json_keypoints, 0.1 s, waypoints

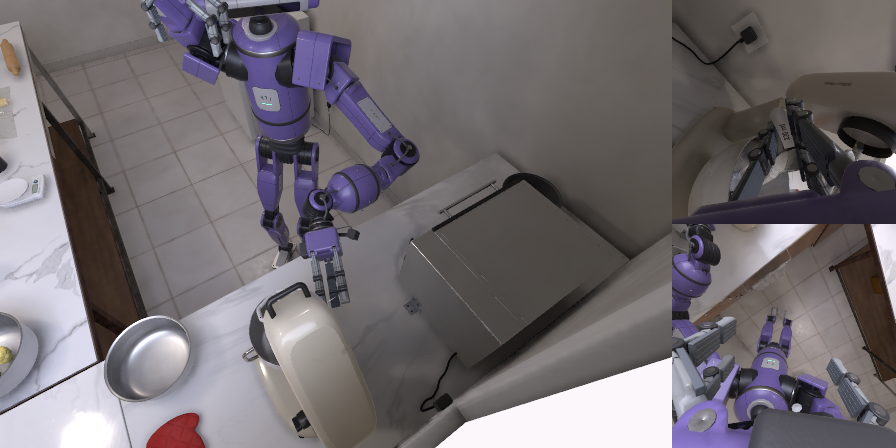R 338 -12 1564, 0 0 -100, 0 -100 0, 128. L 689 385 1186, 90 39 -22, 27 -8 96, 18. Camera 1006 457 1969, -56 -12 -82, -22 98 1
{"right": {"points": [337.5, -12.2, 1684.2, 337.7, 61.9, 1564.3, 337.5, -86.0, 1564.1]}, "left": {"points": [581.4, 338.3, 1212.9, 694.0, 383.1, 1204.5, 683.8, 386.1, 1168.2]}}

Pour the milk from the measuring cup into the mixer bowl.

{"right": {"points": [337.6, -12.3, 1684.2, 337.8, 61.8, 1564.2, 337.6, -86.2, 1564.1]}, "left": {"points": [576.4, 332.3, 1191.6, 687.5, 378.7, 1191.1, 684.0, 382.4, 1171.6]}}
